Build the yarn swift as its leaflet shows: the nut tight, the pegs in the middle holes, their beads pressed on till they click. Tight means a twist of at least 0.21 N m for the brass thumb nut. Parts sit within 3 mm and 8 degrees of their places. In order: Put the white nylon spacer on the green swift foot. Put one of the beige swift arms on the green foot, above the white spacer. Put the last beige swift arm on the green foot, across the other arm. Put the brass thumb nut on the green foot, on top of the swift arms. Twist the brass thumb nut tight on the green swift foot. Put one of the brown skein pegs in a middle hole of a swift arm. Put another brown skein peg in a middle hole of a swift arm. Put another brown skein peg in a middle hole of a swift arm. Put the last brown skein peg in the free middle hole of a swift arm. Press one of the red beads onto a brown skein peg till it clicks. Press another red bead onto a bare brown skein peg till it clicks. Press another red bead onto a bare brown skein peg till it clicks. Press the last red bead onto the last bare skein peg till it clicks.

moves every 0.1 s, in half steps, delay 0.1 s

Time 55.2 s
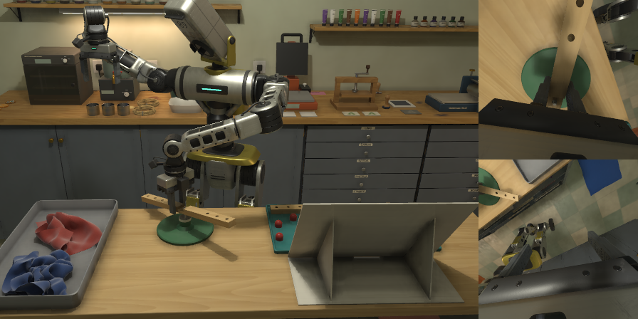C524 R383589618500600500403500525110e363567679 L455674547501600498567500574029e523599558

hold
L500500500
L500506500
L500510500
L500512500
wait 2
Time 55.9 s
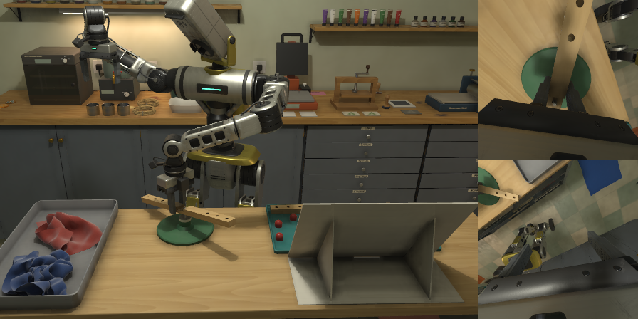C524 R383589619500600500403500525110e362567679 L455675547502600497567501574029e523599558

L500508500
hold
L501508501501498501500
hold
L501506501
hold
L503508503
L503508503501500499500
hold
L501508501
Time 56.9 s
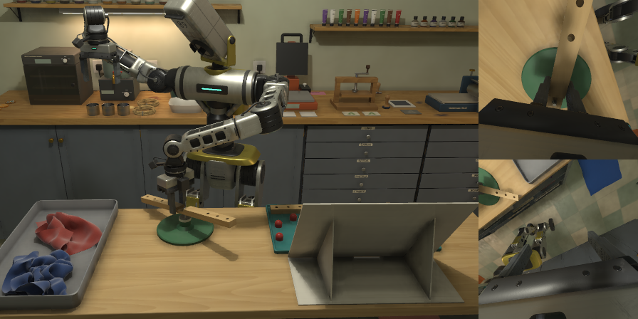C524 R383590619500600500403500525110e362567679 L455675547501600497567501575029e523599557

L501508501501502499500
hold
hold
L503508500501502501500
L501508499
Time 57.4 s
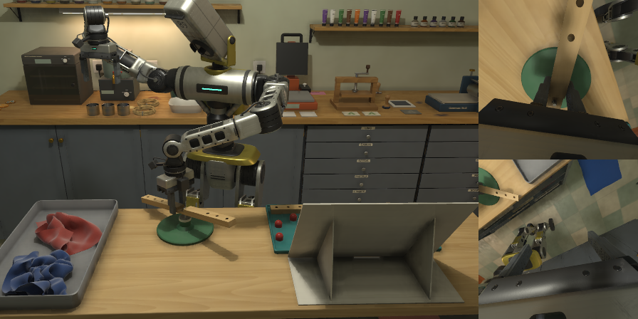C524 R383590619500600500403500525110e363567679 L455675547502600497567501574029e523599558

L500508500
L499508499
hold
L497508500
L497508503
hold
L500508503
L498508504
L500508506
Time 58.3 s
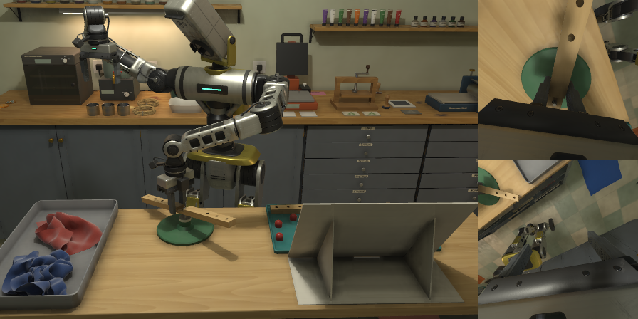C524 R383590619500600500403500525110e363567679 L455675547501600497567501574029e523599557

L501506504
L504508504
hold
L503508503501500499500
L504508502
L506508500
L504508499
L503508497
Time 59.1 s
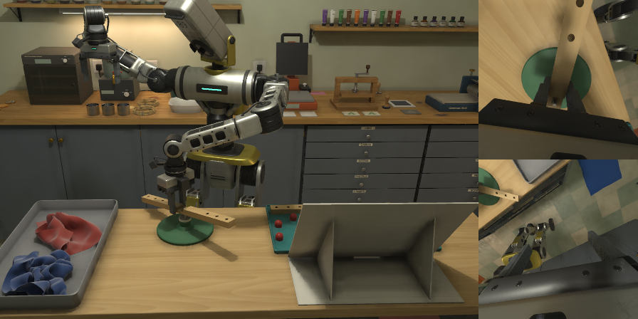C524 R383590619500600500403500525110e362567679 L455675547501600497568501574029e523599557

L504510496
L503508494
L500508494
hold
L499508496
L497508494
L496508496
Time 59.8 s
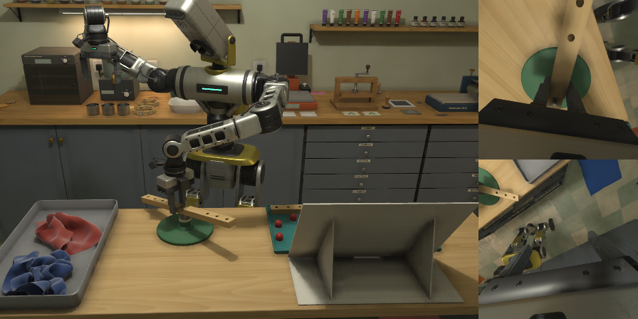C524 R384589619500600500403500525110e363567679 L455675547502600498567500574029e523599558

L496508498
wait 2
L496506501
L496506504
L498506504
hold
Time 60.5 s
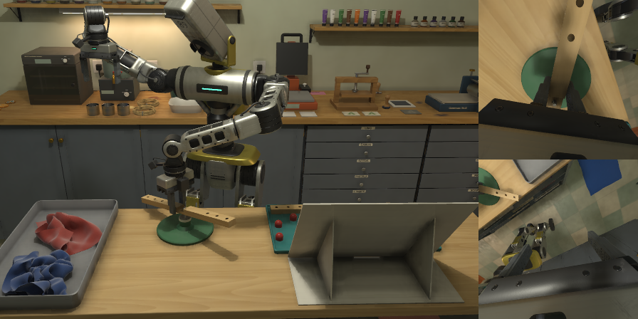C524 R384589619500600500403500525110e362567679 L455675547502600497567501574029e523599558

L500508506
hold
L503508506
L504508504
L503508503
L504508502
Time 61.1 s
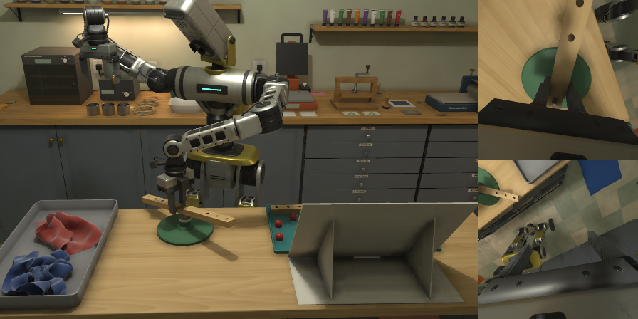C524 R383590619500600500403500525110e362567679 L455675547501600497568502574029e523599557

hold
L506508500
L504508499
L503508497
hold
L501510499
hold
L503508497
L501508499
hold
L503508497500504500500
hold
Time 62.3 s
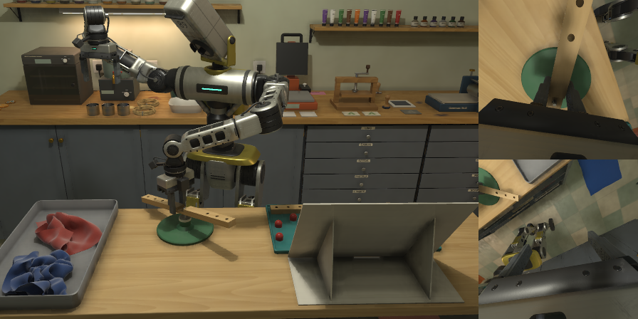C524 R383590619500600500403500525110e362567679 L455675547501600497568501574029e523599558

L501508499501500499500
L501508499501494499500
L503508497
L503508497500500500500
L501508499500506500500
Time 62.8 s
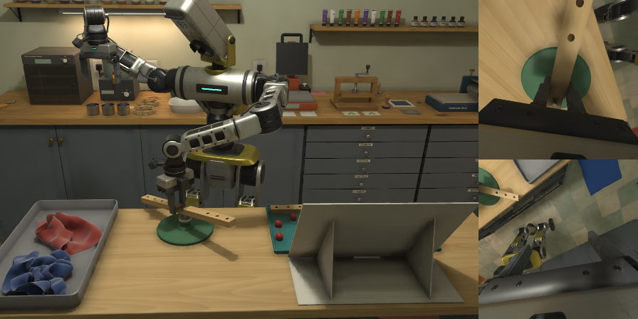C524 R383590619500600500403500525110e362567679 L455675547502600498567500575029e523599558

L504508499500506500500
L503508497500502500500
L502508496500496500500
L502508496500494500500
L502508496500498500500
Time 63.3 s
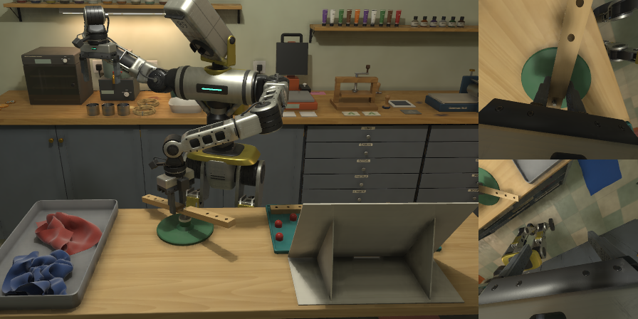C524 R383590619500600500403500525110e362567679 L455675547501600497568501574029e523599558

L501508499500506500500
L501508499500508500500
L502508496
L500508494503496500500
hold
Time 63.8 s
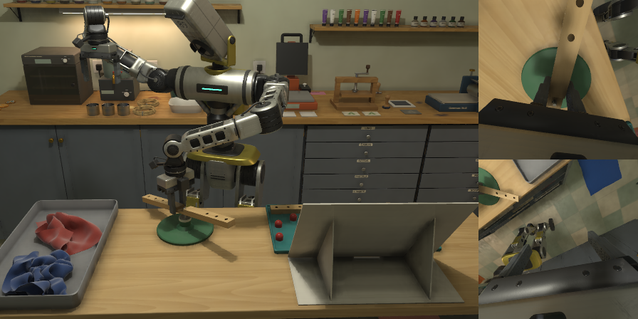C524 R383589619500600500403500525110e363567679 L455675547501600497569501573029e523599558

L500508497500496500500
L500508497
L500508497500502500500
L499508499500508500500
L500508500
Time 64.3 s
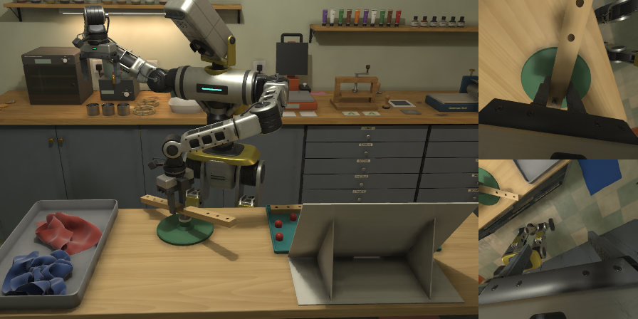C524 R383589619500600500403500525110e362567679 L455675547502600498566500575029e523600558

L503508500
L503508497
L500508497
L500508497500496500500
L502508496500494500500
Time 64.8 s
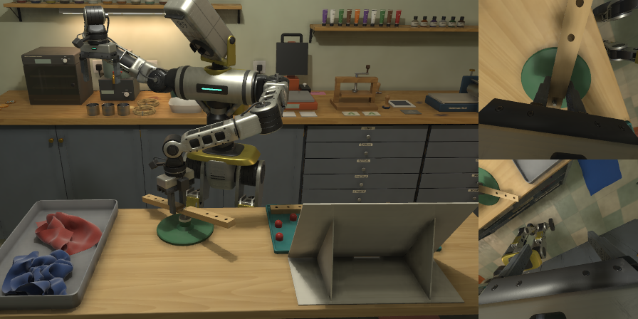C524 R383589619500600500403500525110e362567679 L455675547502600498568500573029e523600558

L502508496
L500508494500504500500
L502508496500508500500
L500508497
L499508496
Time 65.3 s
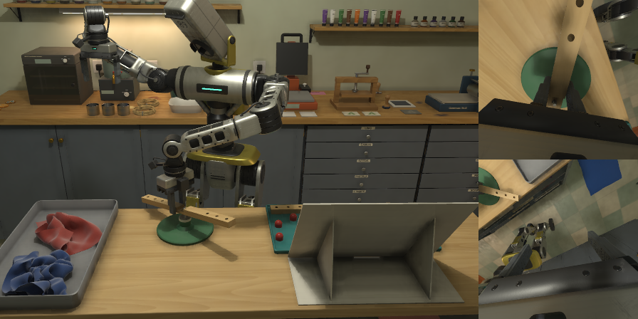C524 R384589619500600500403500525110e363567679 L455675547502600498568500573029e523600558

L497508494
L496506496
L497506497
L496508498
hold
L497506500
hold
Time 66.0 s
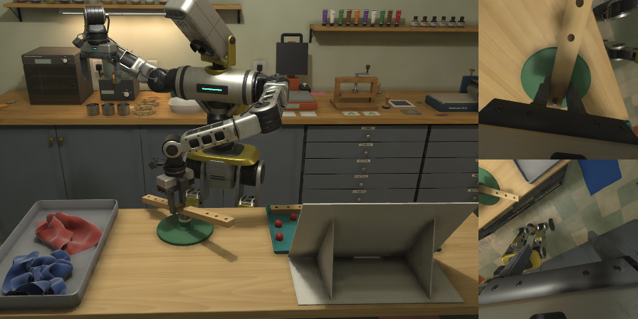C524 R384589619500600500403500525110e363567679 L455675547502600498568500573029e522600558

L499506501
L499508501501500501500
L500508500
L500508500501496501500
L503508500501494501500
L503508500500498500500
L504508499500504500500
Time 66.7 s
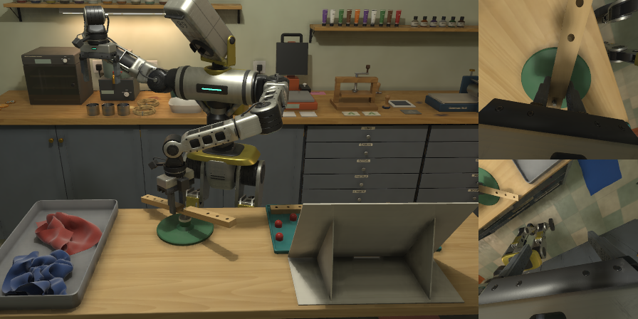C524 R383590619500600500403500525110e362567679 L455675547501600498567501574029e523600557

L504508499500508500500
L504508496501504499500
L504508496501496499500
L502508493500492500500
L503508492500496500500
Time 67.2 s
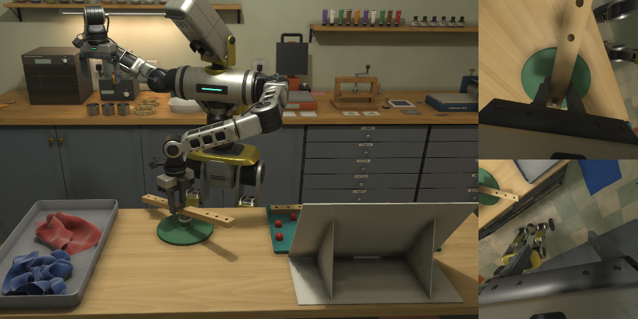C524 R383590619500600500403500525110e363567679 L455675547501600498567501574029e523600558

L502508493500504500500
L502508493500508500500
hold
L499508490
L497508491
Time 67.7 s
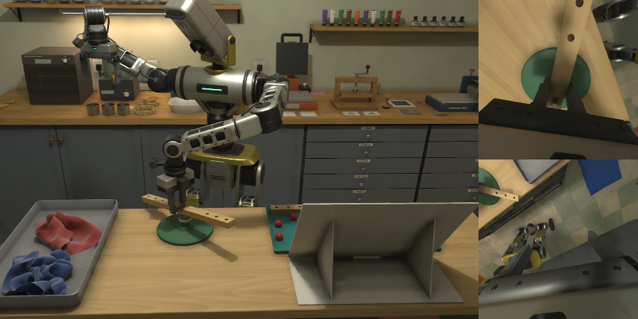C524 R384589619500600500403500525110e363567679 L455675547501600498568500573029e523600558

L496508493
L497508494499498501500
L499508499499494501500
L501506501499494501500
L504506504500494500500
